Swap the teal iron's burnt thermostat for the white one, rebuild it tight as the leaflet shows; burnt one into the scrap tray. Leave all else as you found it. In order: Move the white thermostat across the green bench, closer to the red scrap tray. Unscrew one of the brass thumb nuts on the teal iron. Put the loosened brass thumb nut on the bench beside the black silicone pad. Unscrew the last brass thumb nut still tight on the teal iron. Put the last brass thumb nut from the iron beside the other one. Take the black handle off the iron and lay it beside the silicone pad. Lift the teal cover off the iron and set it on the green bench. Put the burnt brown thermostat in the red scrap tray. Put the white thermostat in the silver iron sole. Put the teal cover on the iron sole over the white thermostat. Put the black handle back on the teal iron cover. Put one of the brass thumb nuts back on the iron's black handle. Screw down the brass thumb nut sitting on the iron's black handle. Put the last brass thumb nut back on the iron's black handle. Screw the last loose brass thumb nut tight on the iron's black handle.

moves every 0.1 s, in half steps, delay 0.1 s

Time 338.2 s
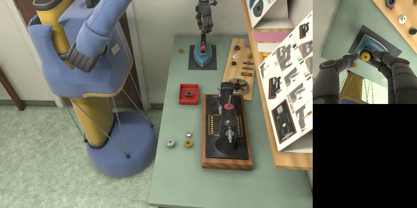C544 R556716624500600500549500413037t500470677i515530678m485529678e491575543

R496500500500418500500e503502501
R496500500500418500500e508506495
R497500499500422500500e505504497
R499500498500448500500
R498500501499480498500
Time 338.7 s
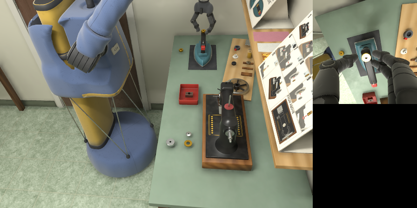C544 R555717623500600500595500468037t500470677i515530678m485529678e491575544

hold
R498500501
hold
hold
Rt500504500i500497500m500497500
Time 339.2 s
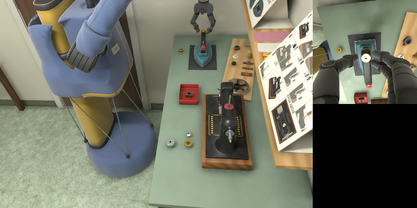C544 R555717623500600500596500472037t500470677i515530678m485529678e491575544

Rt500510500i500489500m500490500
Rt500509498i500493499m500494499
Rt500502500i500498500m500499500
Rt500502500i500498500m500498500
Rt500517494i500487496m500487496
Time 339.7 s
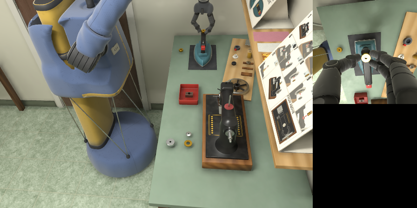C544 R555717623500600500596500472023t500477676i515523678m485523678e491575544

Rt500531485i500475490m500475491
Rt500535480i500472487m500473488
R498496501500504500500t500529484i500476490m500479491
R499496503500540500500t500526487i500478491m500482493
R500496504500582500500t500524489i500479492m500484494
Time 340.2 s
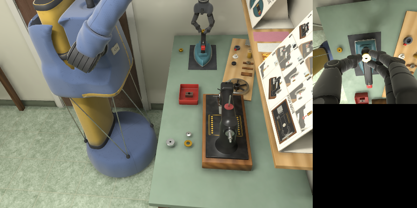C544 R555718623500600500592500461014t500482675i515519677m485517676e492576543

R502496503500602500500t500522490i500481493m500485494
R502496503502606499500t500521491m500486495
R501496502502608499500t500520491i500483494m500487495
R503496501500608500500t500519492i500484495m500488496
R503496501498608501500t500518492i500485494m500490496
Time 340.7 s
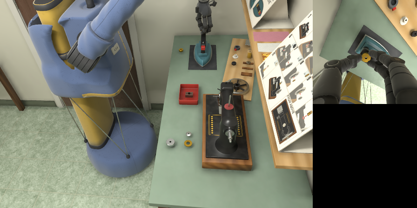C544 R556718624500600500519500402015t500481676i515519677m485517677e503585534

R503496501500608500500t500517493i500486495e535538477
R502498499500606500500t500516493i500487495m500491497
R501496497500606500500t500515494m500492497
R501496497500604500500i500488496
R501496497498604501500t500515494i500489496e528536485
